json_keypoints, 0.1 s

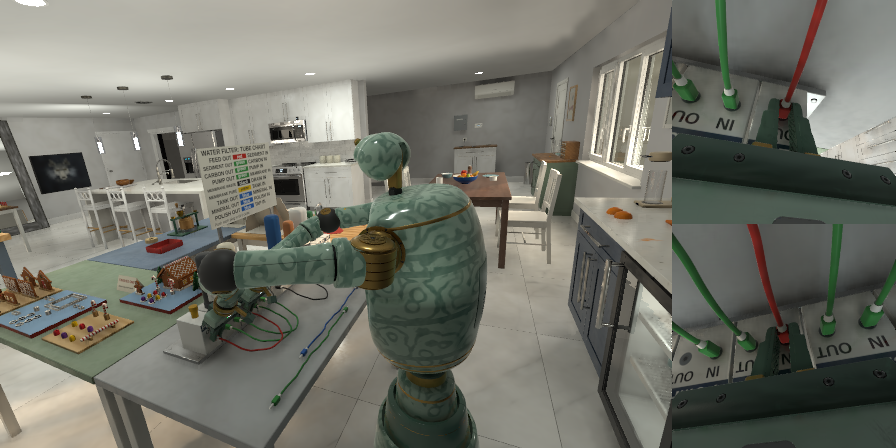R 615 71 69, 49 -1 -87, 2 100 0, 13. L 616 226 70, 48 0 -87, 0 100 1, 13. Base. Camera -144 839 654, 42 -87 -27, -91 -42 -8
{"right": {"points": [556.7, 72.5, 174.4, 614.6, 54.7, 69.5, 615.2, 87.7, 69.4]}, "left": {"points": [557.7, 225.9, 175.0, 615.9, 242.9, 70.2, 615.9, 210.0, 70.0]}, "base": [0.0, 0.0, 0.000]}

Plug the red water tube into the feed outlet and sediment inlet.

{"right": {"points": [559.4, 72.1, 172.3, 618.7, 48.3, 68.0, 619.0, 95.2, 68.1]}, "left": {"points": [560.7, 226.9, 174.1, 619.7, 250.9, 69.6, 619.6, 203.0, 69.6]}}
